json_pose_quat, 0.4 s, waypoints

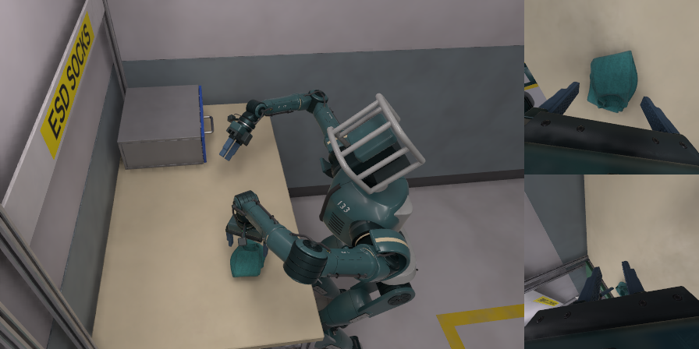R 475 -278 988, 58 58 -58, -41 -41 -82, 37. L 411 75 904, -3 7 -100, 91 -42 -6, 110. Base. Camera 459 807 1993, -8 -70 -71, -100 8 3
{"right": {"position": [0.475, -0.278, 0.988], "rotation": [0.426, -0.821, 0.338, -0.175], "gripper": 0.037}, "left": {"position": [0.411, 0.075, 0.904], "rotation": [0.038, -0.842, -0.539, -0.005], "gripper": 0.110}, "base": [0.000, 0.000, 0.000]}

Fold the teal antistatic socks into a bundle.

{"left": {"position": [0.410, 0.076, 0.897], "rotation": [-0.003, -0.801, -0.598, 0.003]}}
